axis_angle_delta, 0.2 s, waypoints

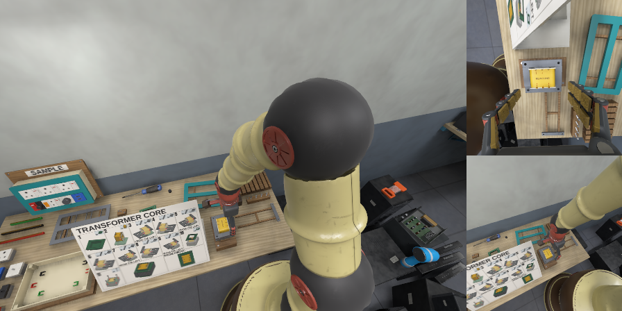R 380 117 890, 0 1 -100, 100 3 0, 106. Base. Camera 51 176 1674, 64 -15 -75, -22 -97 0

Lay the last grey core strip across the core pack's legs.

position: 0.2 -3.3 -0.3; rotation: -0.99 -0.12 -0.04 0.4
base: 0.0 0.0 0.0
